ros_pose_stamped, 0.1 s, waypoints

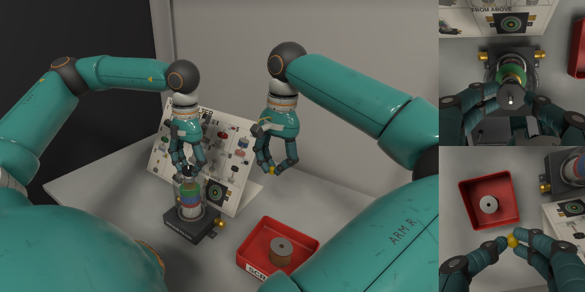R 467 -142 242, 1 0 -100, 28 96 0, 5, tips 0 -13 145, 12 9 146, -12 9 147. L 411 63 201, -1 0 -100, -21 -98 0, 27, tips 0 22 145, 12 -23 147, -12 -21 147. Base. Camera 0 -261 563, 76 43 -50, 49 -87 0
right_pose: {position: {x: 0.4669, y: -0.1416, z: 0.2417}, orientation: {x: 0.142, y: 0.990, z: 0.001, w: 0.003}}
right_gripper: {position: 0.0051}
right_thumb: {thumb_x: 0.0000, thumb_y: -0.0131, thumb_z: 0.1447}
right_index: {index_x: 0.0115, index_y: 0.0095, index_z: 0.1462}
right_middle: {middle_x: -0.0115, middle_y: 0.0087, middle_z: 0.1468}
left_pose: {position: {x: 0.4112, y: 0.0626, z: 0.2009}, orientation: {x: -0.994, y: 0.107, z: 0.006, w: 0.002}}
left_gripper: {position: 0.0272}
left_thumb: {thumb_x: 0.0000, thumb_y: 0.0222, thumb_z: 0.1450}
left_index: {index_x: 0.0115, index_y: -0.0228, index_z: 0.1467}
left_middle: {middle_x: -0.0115, middle_y: -0.0213, middle_z: 0.1465}
base: {forward: 0.0000, left: 0.0000, turn_left: 0.000}

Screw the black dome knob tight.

right_pose: {position: {x: 0.4670, y: -0.1419, z: 0.2409}, orientation: {x: 0.142, y: 0.990, z: 0.001, w: 0.002}}
right_gripper: {position: 0.0000}
right_thumb: {thumb_x: 0.0000, thumb_y: -0.0103, thumb_z: 0.1441}
right_index: {index_x: 0.0115, index_y: 0.0070, index_z: 0.1451}
right_middle: {middle_x: -0.0115, middle_y: 0.0062, middle_z: 0.1457}
left_pose: {position: {x: 0.4136, y: 0.0620, z: 0.2019}, orientation: {x: -0.846, y: 0.533, z: 0.002, w: -0.002}}
left_gripper: {position: 0.0132}
left_thumb: {thumb_x: 0.0000, thumb_y: 0.0028, thumb_z: 0.1375}
left_index: {index_x: 0.0115, index_y: -0.0054, index_z: 0.1413}
left_middle: {middle_x: -0.0115, middle_y: -0.0055, middle_z: 0.1411}
base: {forward: 0.0000, left: -0.0001, turn_left: 0.000}
